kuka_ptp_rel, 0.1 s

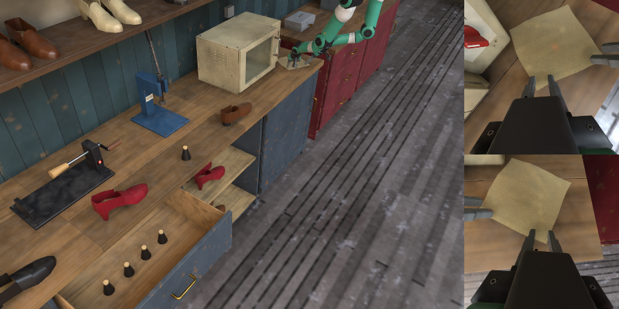R joints -20 -8 83 -23 -45 42, 333 -149 922, 57 -9 -82, -16 -99 0, 26. L joints -21 19 47 26 -38 -45, 402 -26 922, 38 -44 -82, -76 -66 0, 26. Torso joints 525. Base. Camera -659 2115 2139, 45 -61 -65, -81 -59 0

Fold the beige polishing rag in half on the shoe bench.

R: PTP_REL {A1 -0.06, A2 0.05, A3 -0.18, A4 -0.07, A5 0.09, A6 0.14}
L: PTP_REL {A1 0.02, A2 0.05, A3 -0.22, A4 0.11, A5 0.13, A6 -0.14}
